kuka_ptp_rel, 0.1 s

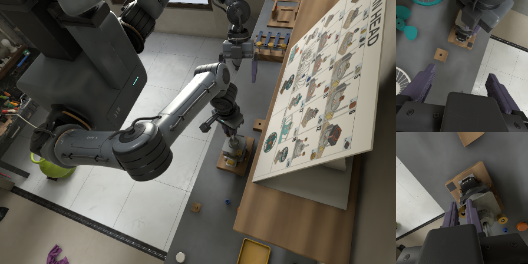R joints 110 3 -108 97 -70 17 115, 422 40 108, 0 0 -100, 93 -36 0, 17. L joints 126 65 -113 127 -58 26 80, 413 191 218, 9 -50 -86, -98 -17 0, 94. Torso joints 457. Base. Camera 631 -364 907, -34 40 -85, 91 36 -20

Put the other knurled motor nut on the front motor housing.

R: PTP_REL {A1 0.00, A2 -0.06, A3 -0.04, A4 -0.16, A5 0.00, A6 0.12, A7 1.03}
R: GRIP(31.7)
